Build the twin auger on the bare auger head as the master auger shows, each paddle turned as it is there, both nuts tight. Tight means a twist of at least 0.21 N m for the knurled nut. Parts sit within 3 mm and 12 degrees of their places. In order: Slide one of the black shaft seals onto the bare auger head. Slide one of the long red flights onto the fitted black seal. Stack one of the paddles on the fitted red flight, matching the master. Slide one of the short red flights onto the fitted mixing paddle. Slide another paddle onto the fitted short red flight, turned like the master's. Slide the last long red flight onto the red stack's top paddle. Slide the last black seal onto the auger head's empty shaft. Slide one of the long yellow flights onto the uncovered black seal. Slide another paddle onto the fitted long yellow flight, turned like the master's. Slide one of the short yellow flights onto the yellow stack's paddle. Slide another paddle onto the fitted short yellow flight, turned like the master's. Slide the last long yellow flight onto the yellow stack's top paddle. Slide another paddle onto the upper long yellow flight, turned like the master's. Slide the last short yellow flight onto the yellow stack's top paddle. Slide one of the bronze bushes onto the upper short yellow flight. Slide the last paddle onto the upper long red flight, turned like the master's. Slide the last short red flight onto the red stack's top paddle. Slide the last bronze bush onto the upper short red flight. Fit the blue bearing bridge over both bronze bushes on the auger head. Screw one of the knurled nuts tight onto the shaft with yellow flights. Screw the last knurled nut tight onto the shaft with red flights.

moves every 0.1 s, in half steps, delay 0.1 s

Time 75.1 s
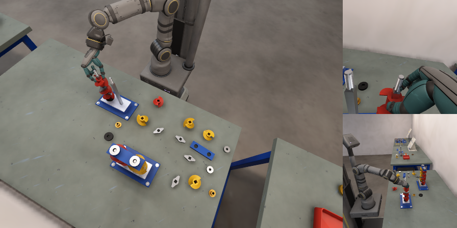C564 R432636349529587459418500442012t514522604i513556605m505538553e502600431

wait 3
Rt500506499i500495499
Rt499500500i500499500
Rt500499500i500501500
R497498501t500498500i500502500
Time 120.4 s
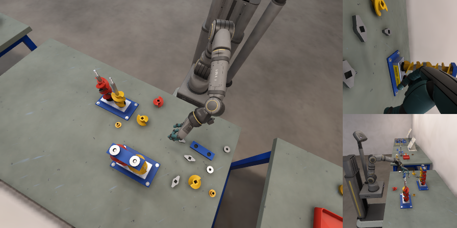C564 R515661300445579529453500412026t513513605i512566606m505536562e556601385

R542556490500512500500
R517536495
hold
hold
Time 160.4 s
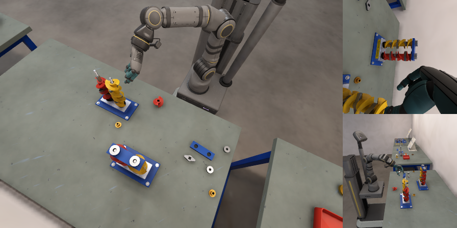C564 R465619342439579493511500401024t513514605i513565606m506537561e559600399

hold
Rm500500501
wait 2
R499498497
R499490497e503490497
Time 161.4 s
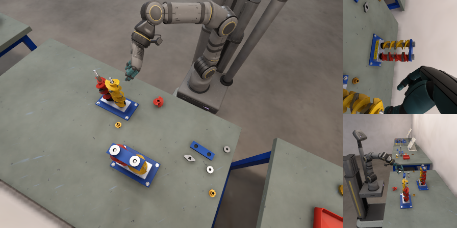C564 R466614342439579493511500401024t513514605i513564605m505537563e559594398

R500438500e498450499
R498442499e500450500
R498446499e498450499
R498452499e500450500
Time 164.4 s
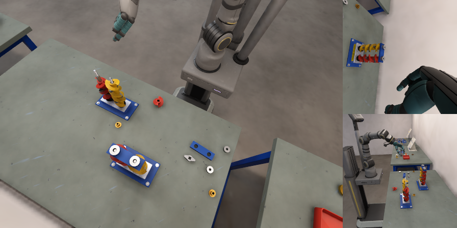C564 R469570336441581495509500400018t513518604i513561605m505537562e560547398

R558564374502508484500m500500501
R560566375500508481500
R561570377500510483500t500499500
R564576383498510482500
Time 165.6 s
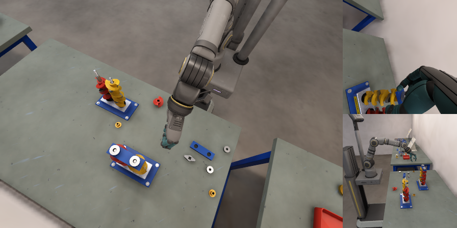C564 R504613278469595504488501401020t513517605i513562605m505537562e545553374

R581602427495518483500
R587600429495518483500
R591598431495518483500
R593596431493520483500
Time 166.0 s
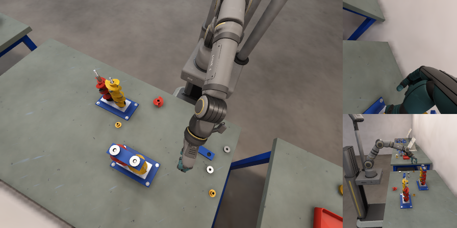C564 R519632264480598505478501402020t513517605i513562605m505537562e546560361

R593594431493520483500
R594592434493520483500
R594592434493520485500
R590592439492520487500
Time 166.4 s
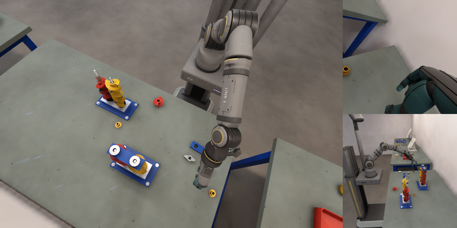C564 R536649252490599504467501406020t513517605i513562605m505537562e553570347

R582590444492518487500
R559580460493512489500
R534564476496508494500
R512538490
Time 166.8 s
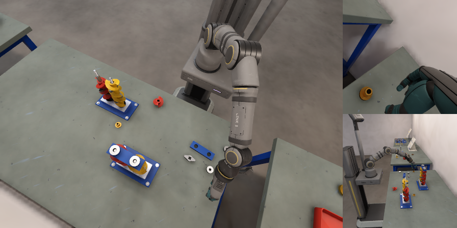C564 R552667241499600501456501410020t513517605i513562605m505537562e562588337

R503516497498502499500
hold
hold
hold
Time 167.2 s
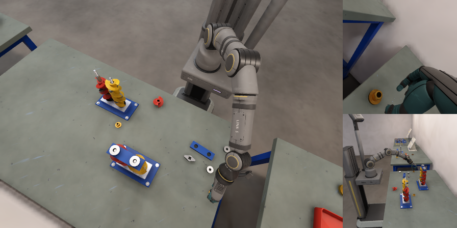C564 R553670241500600500455500411020t513517605i513562605m505537562e562589336

hold
hold
R497498503
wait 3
R508508495
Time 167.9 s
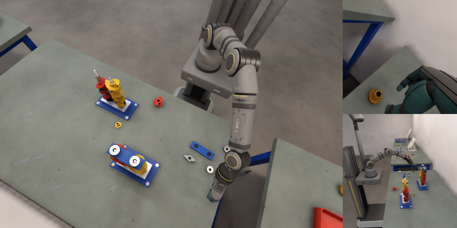C564 R553670241500600500455500411020t513517605i513562605m505537562e562589336

R519522490
R526534488
R520540490
R511536493
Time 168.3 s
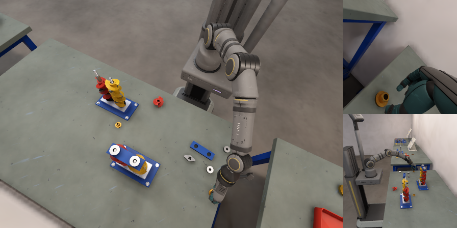C564 R556674239500600501455500411020t513517605i513562605m505537562e564593335

R503532497
R500520500
hold
hold
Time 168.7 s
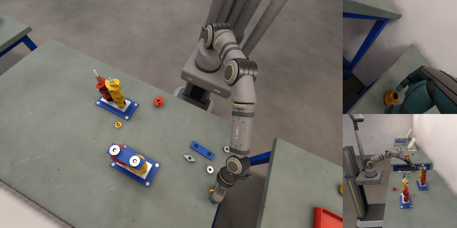C564 R557680238500600500455500411020t513517605i513562605m505537562e565598334

hold
Rt500503500i500498500
Rt500506500i500496500
hold
Rt500505500i500496500
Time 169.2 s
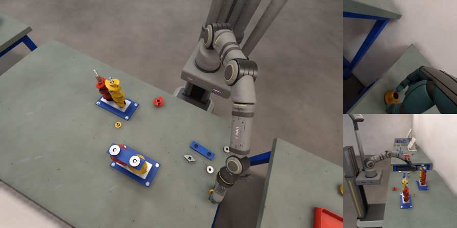C564 R557680239500600500455500411015t513520605i513559605m505537562e565598334

Rt500504500i500496500
Rt500504500i500496500
Rt500504500i500496500
Rt500504500i500496500
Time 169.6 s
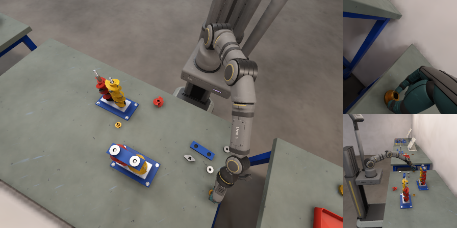C564 R557680239500600500455500411008t513525605i513555605m505537562e565598334

Rt500501500i500499500
Rt500505498i500496498m500500499
Rt501509497i502491497m500500497
Rt501512496i502489497
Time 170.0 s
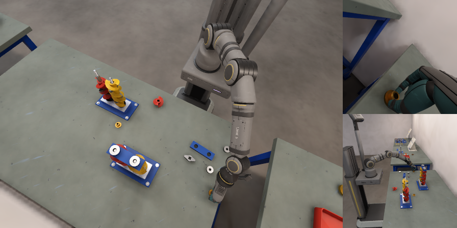C564 R557680239500600500455500411005t513527604i513554605m505537561e565598334

R499494502m500500497
R497474503m500500497
R491450507i501489497
R469428527500502500500m500500497
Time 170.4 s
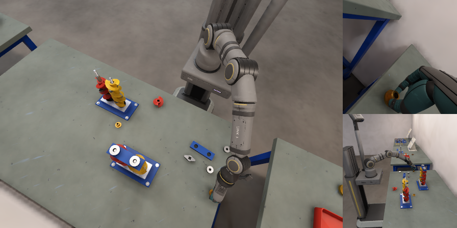C564 R557677239500600500455500411004t513528604i513553605m505537558e565597334

R446416551500504500500
R420414573500506500500
R408418586501508498500m500500498
R404424591501508498500
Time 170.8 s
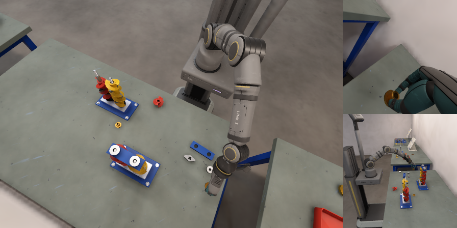C564 R548663247500600500453499412004t513528604i513553605m505537555e562581340

R401424592503508499500
R400426594502508501500m500501498
R398428595502508501500
R398432595500508500500
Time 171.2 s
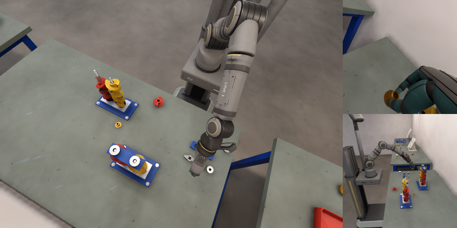C564 R530650264500600500449500414005t513528604i513553605m505537553e556565352

R398434595502508501500
R397438597502510501500
R396440599503512499500
R396446599501512498500
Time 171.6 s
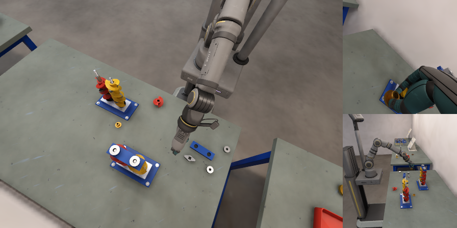C564 R510638283500600500444500417005t513528604i513553605m505538552e549554370

R394450600501512498500
R394456600502512501500
R394456600502512501500
R394456600
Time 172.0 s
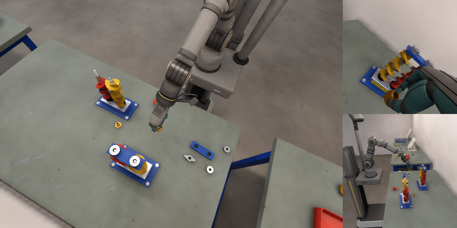C564 R494630298500600500438500421005t513528604i513553605m505538552e547551379

R392454599500506500500
R392454599500504500500
R393452597500504500500
R393452597502504501500
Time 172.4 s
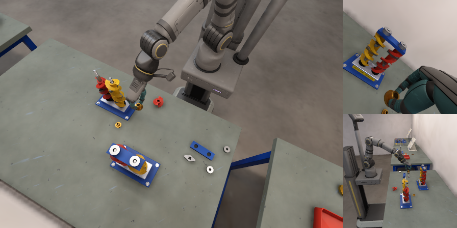C564 R475622316500600500435500424005t513528604i513553605m505538552e546549386

R393454597
R396458594
R402464588500502500500
R424486568
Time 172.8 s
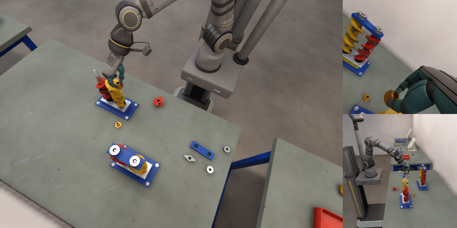C564 R457614333500600500434500425005t513528604i513553605m505538552e541550388

R450508544
R477516522
hold
hold
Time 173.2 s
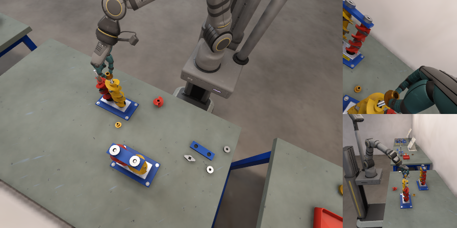C564 R448615341500600500434500425005t513528604i513553605m505538552e535552388

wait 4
R501500498
hold
hold
R501504498
R502508501
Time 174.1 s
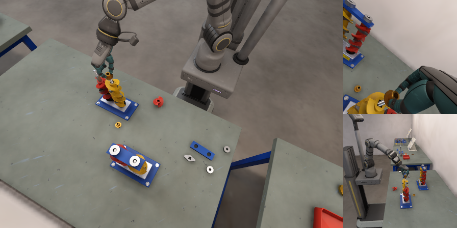C564 R448615340500600500434500425005t513528604i513553605m505538552e535552389

R502516501t500510497i502489496
R500522500
R500528500
R499530497499500502500
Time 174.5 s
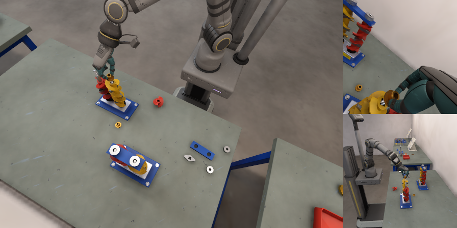C564 R449619341500600500434500425005t513528604i513553605m505538552e535552388

R500532500
R501532498
R500522500
hold
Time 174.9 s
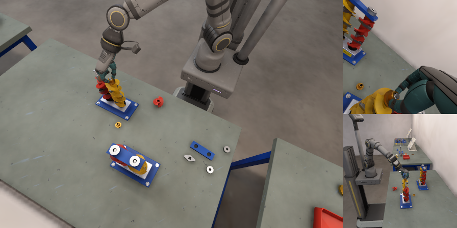C564 R449624341499600500434499425005t512527604i513553605m505538552e534553388

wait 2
Rt501505499i501495499
Rt500499500i500499500
Ri500501500
R499498497t500499500i500501500
R499478497t500498500i500502500
R499452497t500497500i500503500
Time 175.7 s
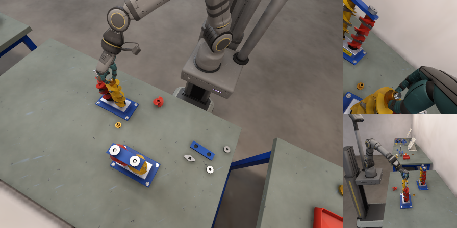C564 R449624341499600500434499425008t512525604i513555605m505538552e534553388

R500422500t500493500i500506500m500499504
R500406500i499504500m500498506
R500410500m500499507
R500428500i500501500m500500505
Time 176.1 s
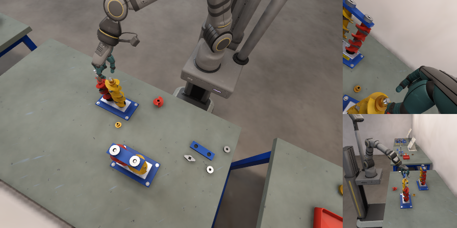C564 R449613341499600500434499425015t512520604i513559605m505537556e536552389

R500458500m500501504
Rm500500502
Rm500500502
hold
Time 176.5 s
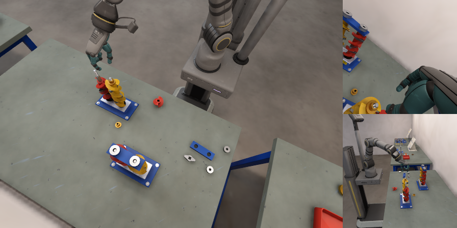C564 R449604341499600500434499425017t512518604i513560605m506537561e538551389

hold
B500496500
B500485500
B500469500
B500454500
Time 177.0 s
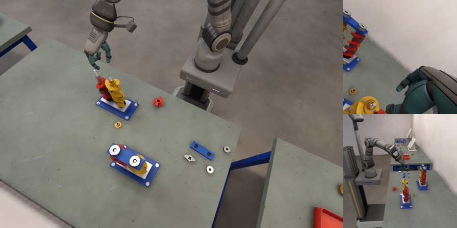C564 R446603342499600500434499425017t512518604i513561605m506536562e536551390

B500444500
B500441499
B500446499
B500457500
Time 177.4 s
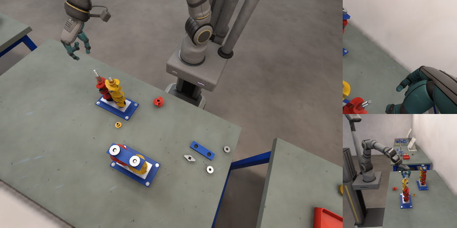C564 R426604352499600500433499425017t512518604i513561605m506536562e517551399

B500472500
R504498495500500500500
hold
hold
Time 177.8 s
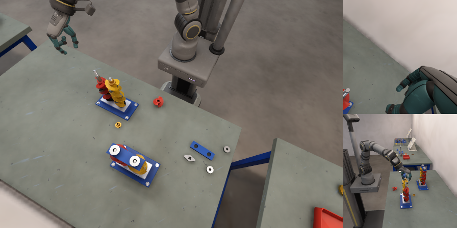C564 R417604357500600499433499425017t512518604i513561605m506536562e506551405

R500500500
hold
hold
hold
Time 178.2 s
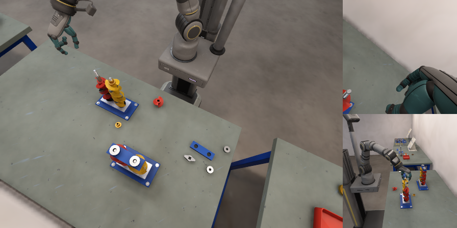C564 R417604356500600500433499425017t512518604i513561605m506536562e506551405

R518500485499502497500t501496500i500504500
R539502469497504497500t501494500i500506500
R568504446496508494500t500495500
R590508433494510494500
R609512422491510490500
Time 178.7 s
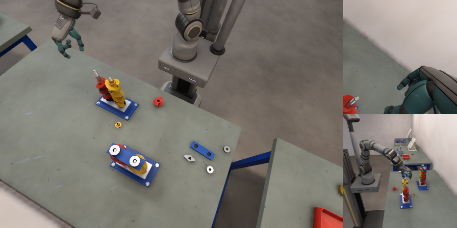C564 R423604352501600498432499427024t513514604i513566605m506536563e510550405

R619520424489506490500
R622528431490500488500
R626536439491494488500
R626546452491486488500
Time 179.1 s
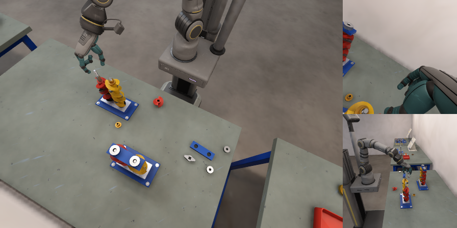C564 R443607339507599492429499430026t513513604i513566605m506536563e520548407

R624554462491480488500
R620562475491474488500
R616568484491470488500
R612574489491466488500
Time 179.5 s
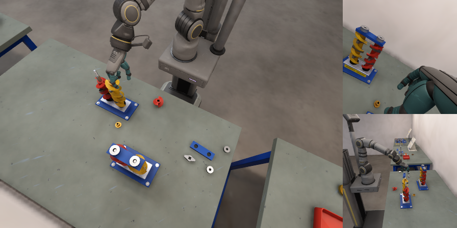C564 R466616331514598488436500423026t513513604i513566605m506536563e527547411

R607576487492464487500
R601578475494464487500
R597580456494468487500
R591580435495472485500
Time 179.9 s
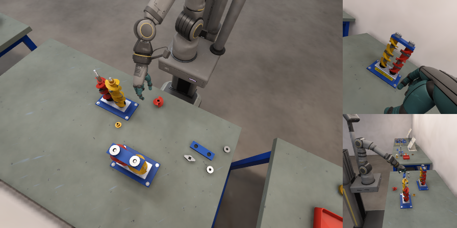C564 R486630328523596487454500411026t513513604i513566605m506536563e527547412

R586578420495476485500
R578574407495480485500
R573570399494482487500
R567568390495486485500
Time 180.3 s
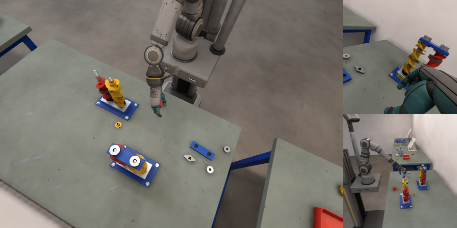C564 R502644316533594489468500405026t513513604i513566605m506536563e519549399

R565566385497488486500
R564566383497488486500
R564564383494488487500
R557566389494490487500
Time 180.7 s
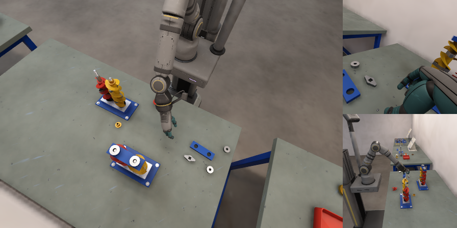C564 R515656297542590491477501403026t513513604i513566605m506536563e511558380

R551566399495492490500
R535560426496494492500
R521550454
R506530479497500497500
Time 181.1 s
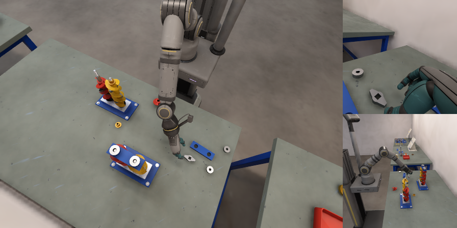C564 R525668279548587493483501401026t513513604i513566605m506536563e508573365

R501514492
hold
hold
hold
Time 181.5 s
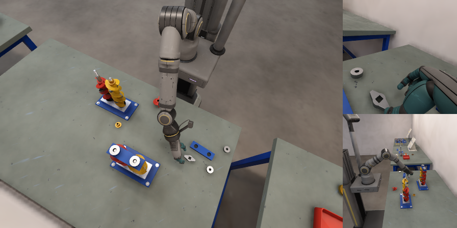C564 R526672277549587492483500401026t513513604i513566605m506536563e506577362

hold
hold
R496496501
hold
hold
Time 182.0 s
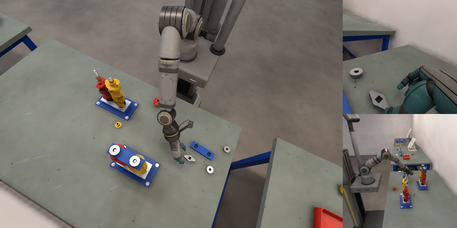C564 R526672277549587491483500401026t513513604i513566605m506536563e506577362

hold
R516510497
R534520495
R544532495
R540538495e495530483
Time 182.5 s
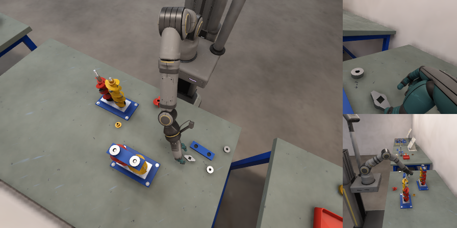C564 R528673276549587491483500401026t513513604i513566605m506536563e506578361

R525540496
R511534498
R503520499
hold
